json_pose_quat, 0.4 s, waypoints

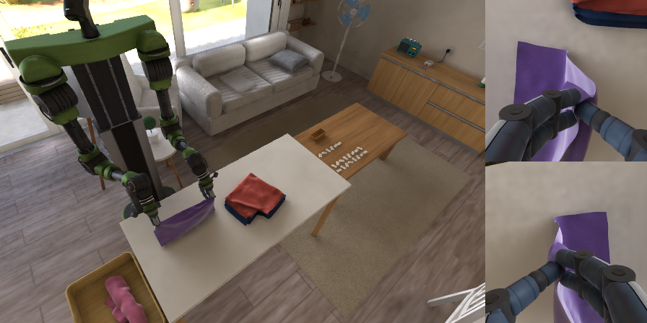R 511 -104 983, 7 -1 -100, -99 8 -7, 0, tips 0 -12 145, 12 -1 146, -12 0 146. L 522 190 960, 7 1 -100, 99 11 7, 0, tips 0 17 143, 12 5 144, -12 4 144. Base. Camera 1217 -205 2140, -49 45 -75, 62 78 5
{"right": {"position": [0.511, -0.104, 0.983], "rotation": [0.022, -0.676, 0.736, -0.028], "gripper": 0.000, "thumb": [0.000, -0.012, 0.145], "index": [0.012, -0.001, 0.146], "middle": [-0.012, 0.000, 0.146]}, "left": {"position": [0.522, 0.190, 0.960], "rotation": [0.022, 0.668, 0.743, 0.027], "gripper": 0.000, "thumb": [0.000, 0.017, 0.143], "index": [0.012, 0.005, 0.144], "middle": [-0.012, 0.004, 0.144]}, "base": [0.000, 0.000, 0.000]}

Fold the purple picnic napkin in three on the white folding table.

{"right": {"position": [0.490, -0.103, 0.967], "rotation": [0.025, -0.679, 0.733, -0.025], "thumb": [0.000, 0.003, 0.138], "index": [0.012, -0.012, 0.140], "middle": [-0.012, -0.012, 0.140]}, "left": {"position": [0.504, 0.190, 0.947], "thumb": [0.000, 0.008, 0.140], "index": [0.012, 0.011, 0.141], "middle": [-0.012, 0.011, 0.140]}}
